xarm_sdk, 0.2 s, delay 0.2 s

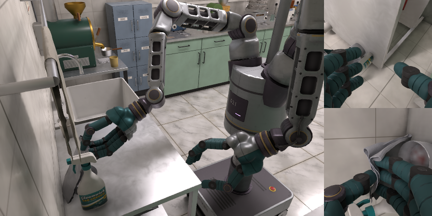R 1005 63 1064, 89 0 -46, -46 -1 -89, 1, tips 0 -15 233, 37 6 234, 0 14 236, -37 4 234. L 634 350 1038, 63 -45 -63, -7 77 -63, 70, tips 0 51 232, 37 -48 235, 0 -48 235, -37 -48 234. Camera 1034 856 1695, -36 -78 -52, -91 42 0
right.set_servo_cartesian([1004.5, 63.4, 1064.2, -117.2, -0.6, -89.8])
right.set_gripper_position(4)
right.move_thumb(0.0, -15.3, 232.7)
right.move_index(36.8, 5.5, 233.6)
right.move_middle(0.0, 13.9, 236.4)
right.move_ring(-36.8, 3.7, 233.7)
left.set_servo_cartesian([633.7, 349.6, 1037.9, -134.6, 27.0, -149.7])
left.set_gripper_position(297)
left.move_thumb(0.0, 50.8, 231.7)
left.move_index(36.8, -47.9, 234.6)
left.move_middle(0.0, -47.9, 234.6)
left.move_ring(-36.8, -47.5, 234.2)

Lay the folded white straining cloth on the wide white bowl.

right.set_servo_cartesian([986.8, 63.4, 1048.5, -115.5, -0.6, -89.6])
right.set_gripper_position(0)
right.move_thumb(0.0, -7.7, 229.8)
right.move_index(36.9, 5.2, 233.6)
right.move_middle(0.0, 4.8, 233.3)
right.move_ring(-36.9, 3.8, 233.4)
left.set_gripper_position(295)
left.move_thumb(0.0, 50.9, 231.6)
left.move_index(36.9, -47.9, 234.5)
left.move_middle(0.0, -47.9, 234.5)
left.move_ring(-36.9, -47.6, 234.2)
